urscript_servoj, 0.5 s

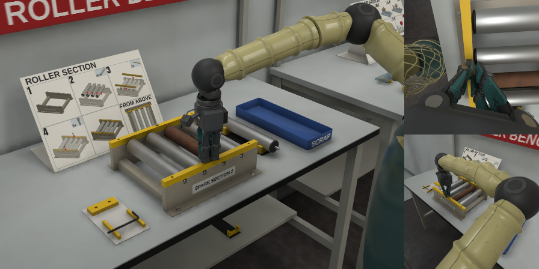R joints 116 -3 81 93 -65 -80 10, 557 316 118, 1 -1 -100, 99 -14 1, 9. Torso joints 505. Camera -443 852 783, 78 -41 -47, -46 -89 -1
servoj([2.0241, -0.0525, 1.4159, 1.6318, -1.1314, -1.3881, 0.1719])
rq_move(235)
set_torso([0.505])

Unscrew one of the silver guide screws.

servoj([1.9157, -0.0279, 1.5263, 1.6664, -1.2324, -1.4845, -0.8605])
rq_move(255)
